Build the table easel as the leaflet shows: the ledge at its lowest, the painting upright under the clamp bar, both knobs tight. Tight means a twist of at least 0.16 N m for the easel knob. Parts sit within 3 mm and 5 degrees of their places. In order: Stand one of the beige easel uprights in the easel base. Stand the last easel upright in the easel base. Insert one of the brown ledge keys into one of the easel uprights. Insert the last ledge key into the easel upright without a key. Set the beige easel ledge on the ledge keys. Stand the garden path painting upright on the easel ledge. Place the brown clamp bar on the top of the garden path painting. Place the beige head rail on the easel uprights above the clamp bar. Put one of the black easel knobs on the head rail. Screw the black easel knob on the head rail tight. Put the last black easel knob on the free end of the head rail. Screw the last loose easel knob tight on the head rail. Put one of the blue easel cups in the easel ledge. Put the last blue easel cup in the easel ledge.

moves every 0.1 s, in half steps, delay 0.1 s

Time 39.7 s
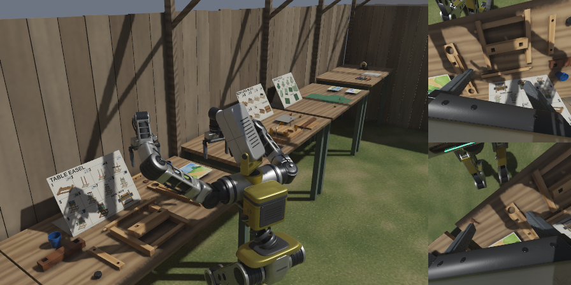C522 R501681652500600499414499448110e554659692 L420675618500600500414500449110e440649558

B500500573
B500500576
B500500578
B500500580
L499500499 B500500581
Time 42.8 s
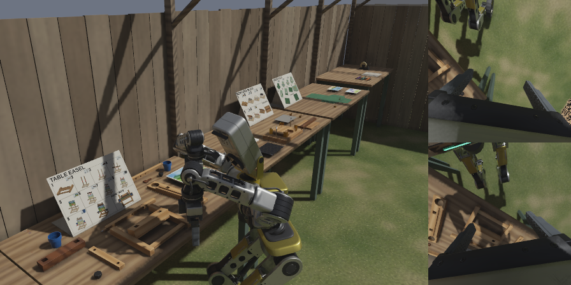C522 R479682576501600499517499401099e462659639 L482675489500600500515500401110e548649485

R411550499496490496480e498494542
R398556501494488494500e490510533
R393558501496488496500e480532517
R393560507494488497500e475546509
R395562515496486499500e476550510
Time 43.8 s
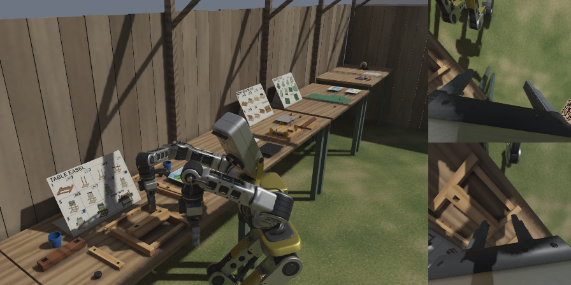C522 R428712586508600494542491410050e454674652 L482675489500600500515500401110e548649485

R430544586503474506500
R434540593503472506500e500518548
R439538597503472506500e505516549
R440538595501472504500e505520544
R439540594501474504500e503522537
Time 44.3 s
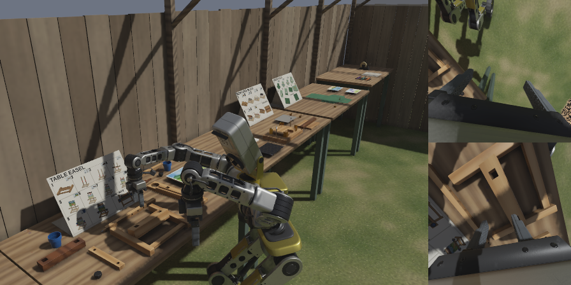C522 R409724611505600497564495423050e454681665 L482676489500600500516500401110e548649485

R437542595503474506500e503520531
R443548590503474506500
R458550563501482504500
R475548534500490503500
R487538513
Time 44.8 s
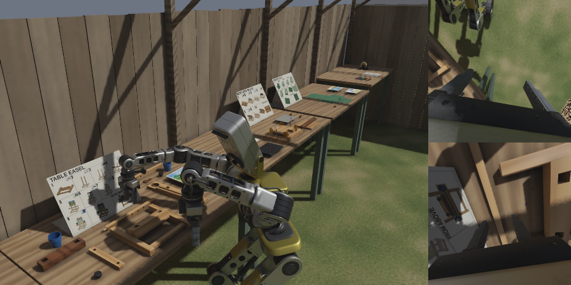C522 R393736635502600499579498439050e454688673 L482676489500600500515500401110e548649485

R496530504501498501500
R500516500
hold
hold
hold
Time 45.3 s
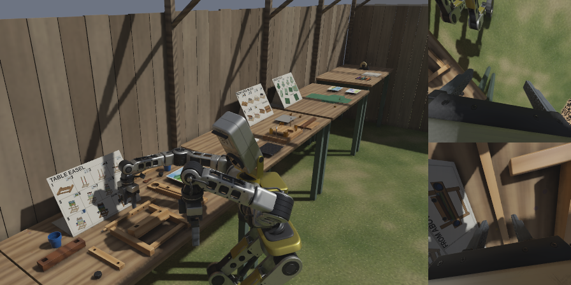C522 R392743637501600500581499441050e454691673 L482675489500600500515500401110e548649485

R500508500
R500518500
R500530500
R500540500
R500544500
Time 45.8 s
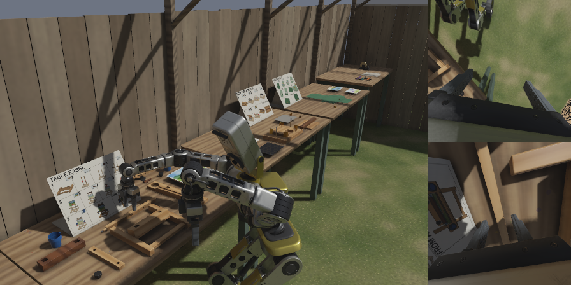C522 R392748637501600500581500441050e454693673 L482675489500600500515500401110e548649485

R500542500
R500532500
R499520499
hold
R500502500
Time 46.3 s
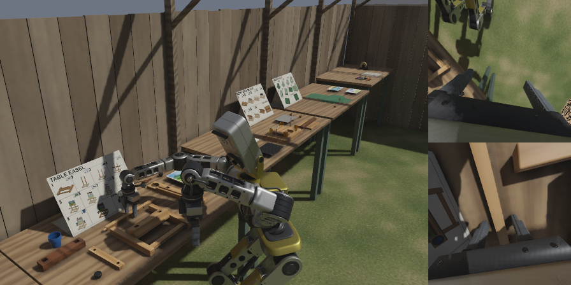C522 R392757636501600500581499441050e454698673 L482675489500600500515500401110e548649485

hold
hold
R501500499500500500460
R500500500500500500460
R500500500500500500460
R500500500500500500480
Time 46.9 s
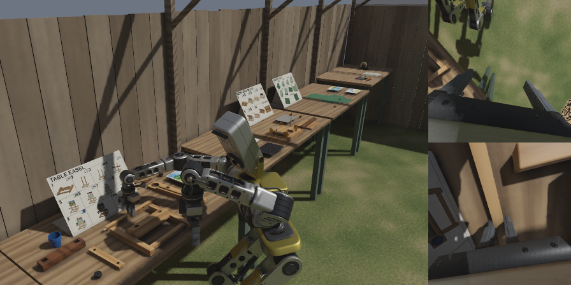C522 R392757637501600500581500441020e454698673 L482675489500600500515500401110e548649485

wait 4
R500494500
R501484499e500486503
R501470499499500499500e501480501
R501458501497502500500e500480506
R501448501492504500500e506478514 Le499502501
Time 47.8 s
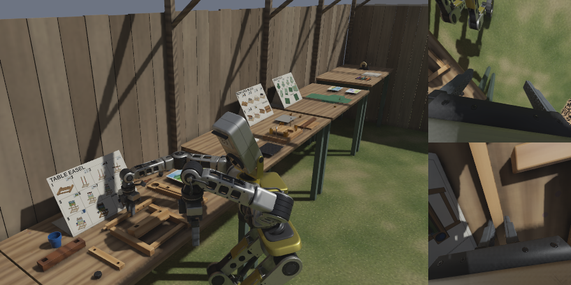C522 R392753636501600500581499441020e454696673 L482675489500600500516500401110e548649485

R501440501484506502500
R506428500476508502500
R507416501470510502500
R507420501470510502500
R506430497473510502500
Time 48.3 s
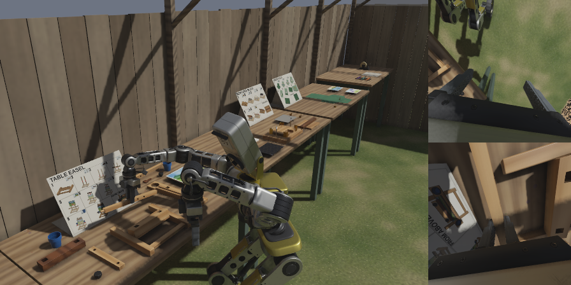C522 R393735637499598482577490437020e457690681 L482675489500600500515500401110e548649485

R504444496476508504500
R504452493480506506500
R506458489479506507500e516492527
R504458484476506510500
R504454479473508513500
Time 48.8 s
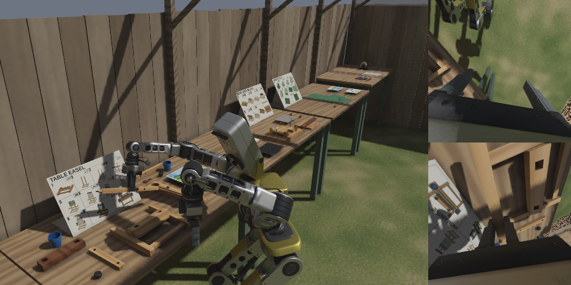C522 R394720635492592461573478435020e461688689 L482676489500600500516500401110e548649485

R504450467469508517500
R504448456463508523500
R504448445459508530500
R505450435457510536500
R506454428454510539500
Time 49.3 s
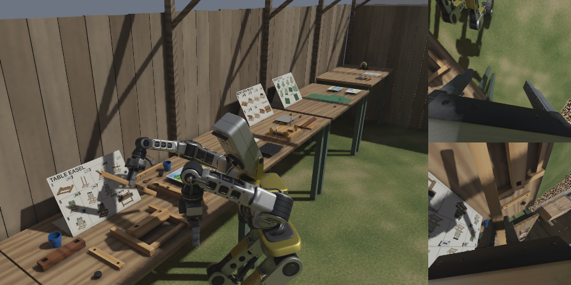C522 R395706624471571436573473437020e467691698 L482675489500600500515500401110e548649485

R508460429457508539500e519524524
R506464433461508537500
R506466436464508534500
R505472441466508531500
R507480450472506529500
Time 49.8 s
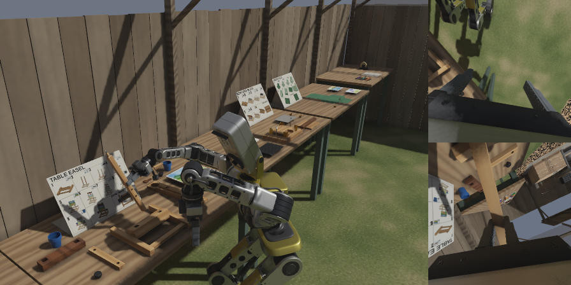C522 R397695606447527420577476441020e471698703 L482676489500600500516500401110e548649485

R510488462479504521500
R507498476485502513500
R506506486489502509500
R506514491
R504520496
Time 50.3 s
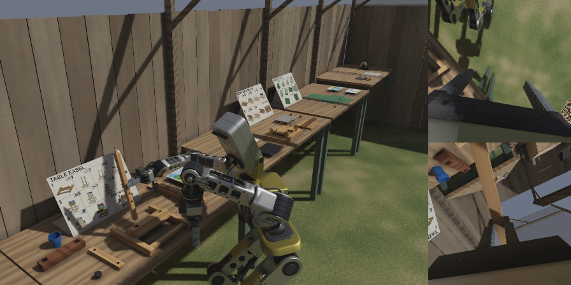C522 R399692596441501419579479442020e469708700 L482675489500600500516500401110e548649485

R503518497
R503514497
hold
R500502500
hold
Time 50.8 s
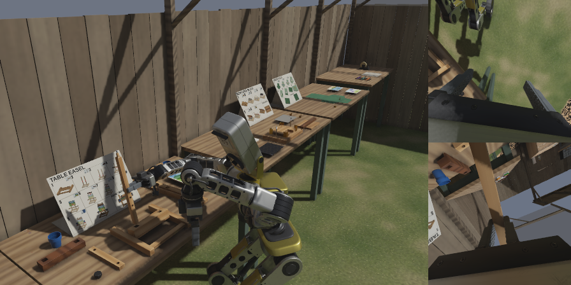C522 R400697595441501419579479442020e470713699 L482675489500600500515500401110e548649485

hold
R500500500
R501504499500500503500
R501508499
R501510499
R499508499
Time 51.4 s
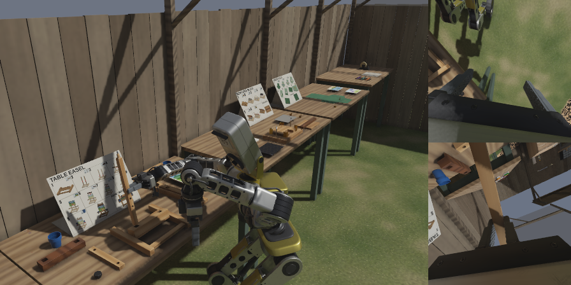C522 R400698595441500419579480442020e470714699 L482675489500600500515500401110e548649485

R499508499
R501506499
R503506500
R500506500
R500506500
